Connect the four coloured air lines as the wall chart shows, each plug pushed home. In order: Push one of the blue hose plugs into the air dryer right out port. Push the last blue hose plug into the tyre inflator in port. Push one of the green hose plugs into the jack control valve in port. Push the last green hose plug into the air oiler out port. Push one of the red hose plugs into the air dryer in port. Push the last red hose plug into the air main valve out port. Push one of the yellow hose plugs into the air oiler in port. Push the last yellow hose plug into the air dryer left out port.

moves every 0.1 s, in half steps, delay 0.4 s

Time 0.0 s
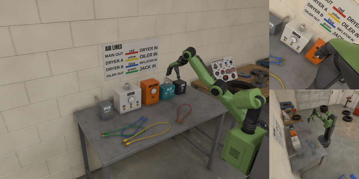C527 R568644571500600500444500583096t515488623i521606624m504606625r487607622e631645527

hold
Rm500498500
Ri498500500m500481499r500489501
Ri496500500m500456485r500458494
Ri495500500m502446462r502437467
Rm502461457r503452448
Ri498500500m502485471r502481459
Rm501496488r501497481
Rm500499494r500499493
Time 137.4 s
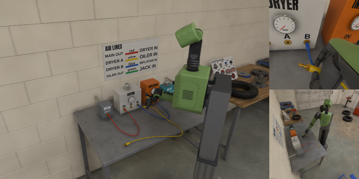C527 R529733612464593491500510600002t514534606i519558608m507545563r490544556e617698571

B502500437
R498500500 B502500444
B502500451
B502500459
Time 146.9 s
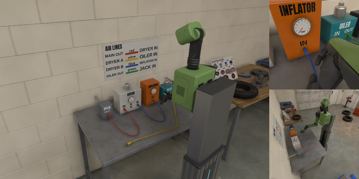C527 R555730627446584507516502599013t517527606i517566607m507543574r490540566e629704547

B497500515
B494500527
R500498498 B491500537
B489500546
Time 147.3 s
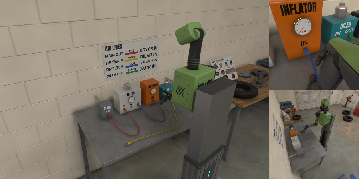C527 R554730627446584507515502599013t517527606i517566607m507543574r490540566e629704548

R500498498 B488499555
R498500499 B486499563
B484499570
B483499574
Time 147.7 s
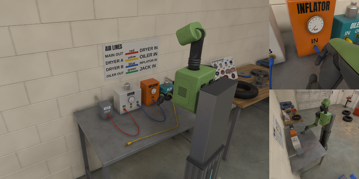C527 R543730620446584501505502600013t517527606i517566607m507543574r490540566e626704549

B482499579
B482499581
B482498583
B482498582
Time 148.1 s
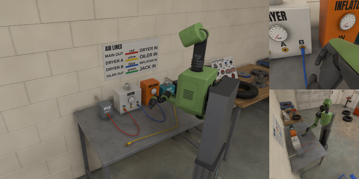C527 R521730601447584489482502598013t517527606i517566607m507543574r490540566e619704551

B482498579
B482499575
B484499571
B485499565
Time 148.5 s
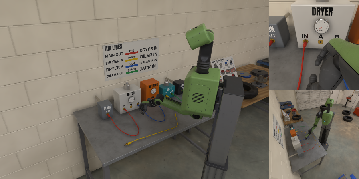C527 R505730580450584478462502592013t517527606i517566607m507543574r490540566e610704551

B487499558
B489499548
B491499538
R500500502 B493499529
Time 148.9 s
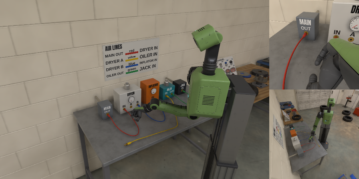C527 R494730553457584467441502581013t517527606i517566607m507543574r490540566e603704550

B496500518
hold
R500502500
hold
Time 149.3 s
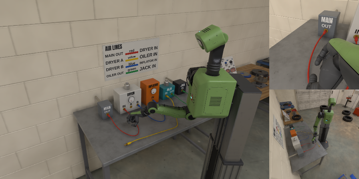C527 R491730541460584463434502575013t517527606i517566607m507543574r490540566e600704548

hold
hold
R498514474506486500500t501499500i500502500
R494530444515472501500
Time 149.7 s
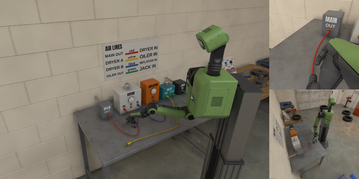C527 R491730540461584462433502574013t517527606i517566607m507543574r490540566e599704548

R492546419520462499500t500499500
R493554413522458499500
R495556429518466498500
R497550455511478495500
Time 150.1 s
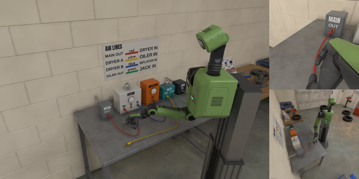C527 R490734535464586463426498567014t517526606i517568607m507543574r490540566e599706543

R499530480505490497500
hold
R500500498
hold
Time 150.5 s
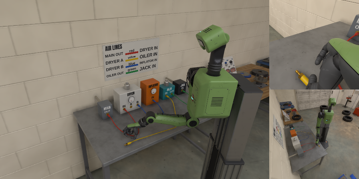C527 R489746520476591467411493546015t517526606i517568607m507543574r490540566e597707530

R500502498
R499514494499500502500
R498528490497500505500
R500534490497502503500
R500530494498502499500
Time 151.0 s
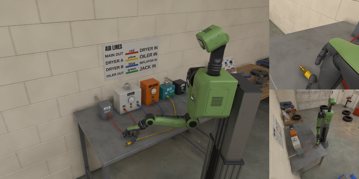C527 R489747520476591467411493545015t517526606i517568607m507543574r490540566e597707529

R500522498499500496500
R500516500
R500508500
hold
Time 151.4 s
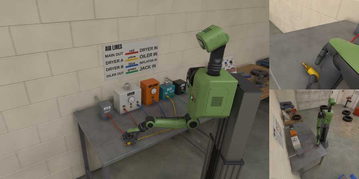C527 R489752518474590465411492546015t517526606i517568607m507543574r490540566e597707527

R500506500
hold
Rt500503501i500496500
Rt500504501
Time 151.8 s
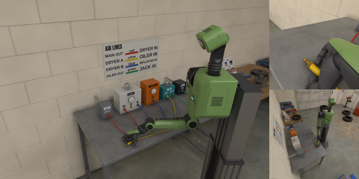C527 R489754518475590465411494546014t517526605i517568607m507543574r490540566e596707527

Ri500496500
Ri501496501
Rt500502501i501496501
Ri501495500
Ri499499500
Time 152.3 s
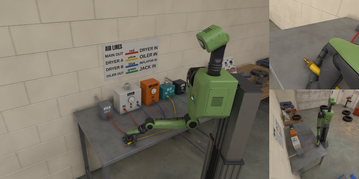C527 R489754518475590465411494546009t518530605i518564607m507543574r490540566e596707527

Rt499503499i500495497m500500499r500500499
Rt500508496i502491494m500500497r500500497
Rt501512494i503488492
Ri502490494m500500497r500500497
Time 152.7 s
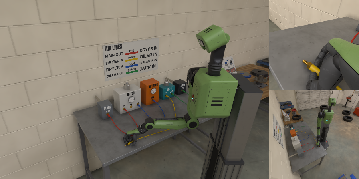C527 R489754518475590465411494546006t518531606i518561608m507543574r490540566e596707527

Rt500512496i501488495m500500497r500500497
Rm500500497
Rm500500497r500500497
R500496500t502515492i504483490m500500497
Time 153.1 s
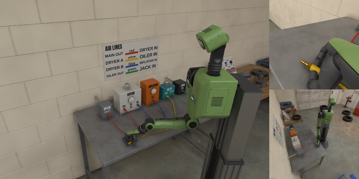C527 R489755518476591465411494546002t519534604i520559606m507543570r490541563e596707527

R500482498t502516491i504482489m500500497r500501497
R498460509495506497500t502516492m500500497
R497440528488518495500t502512495i503487493r500501498
R495430547483532488500t501507498i502491496m500501498r500501498
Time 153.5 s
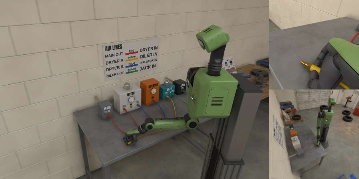C527 R489754518476591465411494546001t518535605i518558608m507543566r490541559e596707527

R494430559477544481500t501508497
R496442557478546479500t501509496i502489494m500501499r500501499
R499460546485538481500t502511494i502487492
R501476529491526488500t503513493i503485491
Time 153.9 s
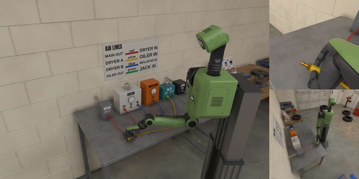C527 R488741525475588461420504560002t517534606i518559609m507544563r490542556e595707532

R501490512t502512494i503486492
Rt502508497i502490495
hold
hold
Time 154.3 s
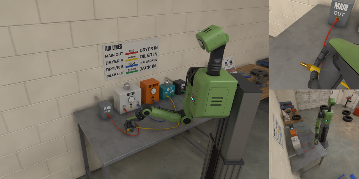C527 R488734533475587457438519576002t518534605i518558608m507545562r490543555e589706539

R503494528500512498500
R507488560500526498500
R510486590499540496500
R513490612497552495500
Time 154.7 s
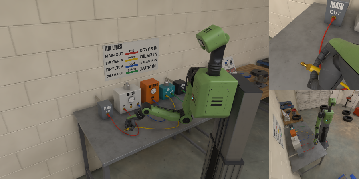C527 R488734533475587458439520577003t518534606i518558609m507545562r490543555e588706539

R515496626498562492500
R516504630498568492500t501511495i502488493
R516512632498572492500t502513494i503487492
R519516633500576492500t502515492i503485490
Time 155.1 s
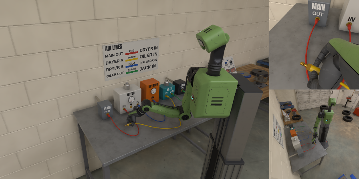C527 R490731554465587466467522592003t518534606i518558609m507545562r490543555e588703552

R519522627500578492500t503516491i504483489
R519526617500580492500t503518490i504482488
R518530605500576492500i504481487
R516530591500570492500
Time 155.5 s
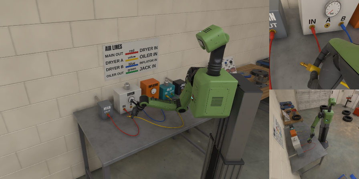C527 R493734582457589486520524595002t517534605i519558608m507545562r490543555e584697565

R514526573500556492500
R512520555500542494500
R508516539501528498500
R503512528502518500500
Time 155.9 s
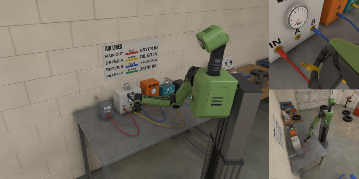C527 R496740601459591506562523575002t517535605i518558608m507545562r490543555e573692569

Rt503515493i503485491
R501500504t503510496i502489494m500501499r500501499
Rt503508497i502491495r500501500
hold
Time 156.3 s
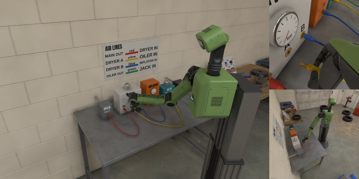C527 R498744611464592515579521558002t517535605i518558608m507545562r490543555e566689570

R500498500500500500500m500500501
hold
hold
R498500507500504498500
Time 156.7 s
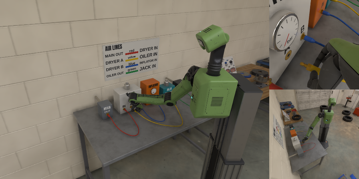C527 R498744612464592515579521558003t518534606i519558609m507546562r490544555e566689570

R495502520497508497500
R491502529497506497500
R487500530
R485500524
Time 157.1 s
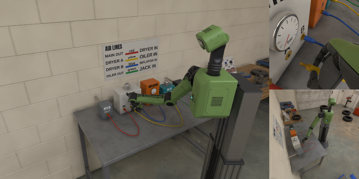C527 R498744613465592516580521556003t518534606i519558609m507546563r490544555e565688570

R488500517499500502500
R489498515
R491498515
R494500510
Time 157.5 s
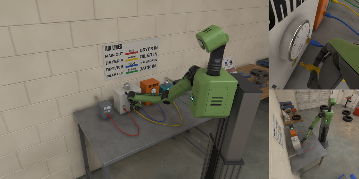C527 R495745619466593515581521554003t518534606i519558609m507546563r490544555e559685571

R497500505
Rt502510495i501488493r500499500
Rt503512494i502487492
Rt503515492i503485490
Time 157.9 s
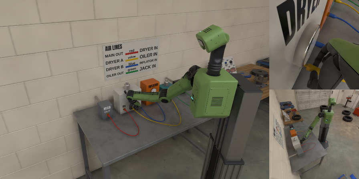C527 R494745621466593514581522554003t518534606i519558609m507546563r490544555e557683572

R499500502500502500500t504517491i504483489
R494498508501502504500t504519490i504481488
R488498511504502507500t504518490i503481487
R488498517504502509500
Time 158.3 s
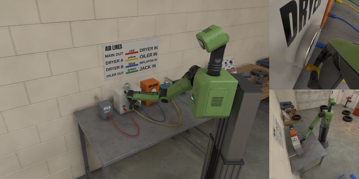C527 R493745621466593514581522554003t517534605i518558608m507546563r490543555e557683572

R486498520502502508500
R484494520501500506500
R481494523
R485498522
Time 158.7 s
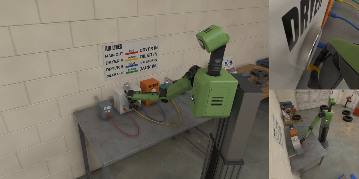C527 R492745623462591517581524553002t517535605i519558608m507546563r490543555e556683572

R488498519t504518490
R493498512
R499500502
R501500498
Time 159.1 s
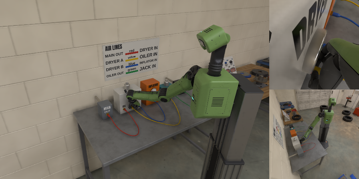C527 R491745624461590517581526553002t516535605i519558608m507546563r490543555e555681572

R503500495500500500500
R503500495
Rt502517491i503482489
Ri503482488
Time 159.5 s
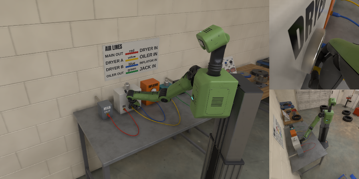C527 R492745624460590518581525553002t517535605i519558608m507546563r490543555e557683572

Rt502518490i503481487
Rt502515492i503484490
Rt501506498i501493497
Rt500499500i500501500
Rt500498500i500502500
Rt500497499i500502499
Rt500496501i500503499
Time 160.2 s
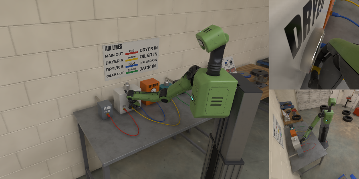C527 R492745624460590518581525553002t517535605i519558609m507546563r490543555e557683572

Rt499489500i499512499m500499505r500498504
Rt499488501i498514499m500498507r500497506
Rt499491502m500498507r500498508
Rt500496500m500500506
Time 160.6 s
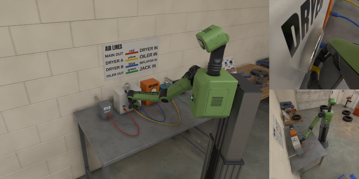C527 R492745623460590518581525553007t517532605i519561608m507546563r490543555e557683572

Ri499501500r500500504
R503492497501500498500m499500503
R509484494
R516474488505498497500m500500501r500500501
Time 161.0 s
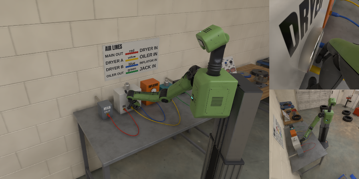C527 R492745623460590518581525553025t516519607i517575607m507543570r490540563e557683572

R520466481506498499500
R525454467508496500500
R527442452511494503500
R531436441510494506500
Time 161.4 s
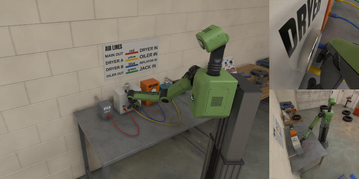C527 R494742622462590519581523554026t516519606i516575607m506543574r490540566e560684573

R534436438508496506500
R528446448505498505500
R519460462503502503500
R509478479500502502500
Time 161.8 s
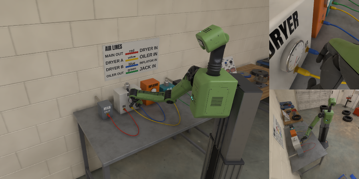C527 R498732615460588523579521558026t516519606i516575607m506544574r490540566e571688575

hold
R500500498
hold
hold
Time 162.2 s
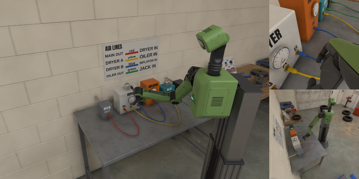C527 R504721605456586527578522559026t516519606i516575607m506544574r490540566e577689576

hold
hold
hold
hold
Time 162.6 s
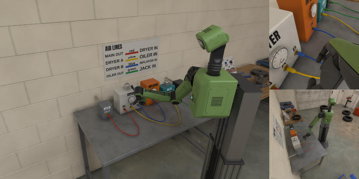C527 R504721604456586526578522559026t516519606i516575607m506544574r490540566e577689576

hold
hold
hold
hold
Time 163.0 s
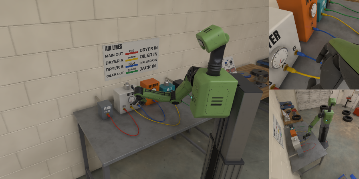C527 R504721604456586526578522559026t516519606i516575607m506544574r490540566e577689576

done
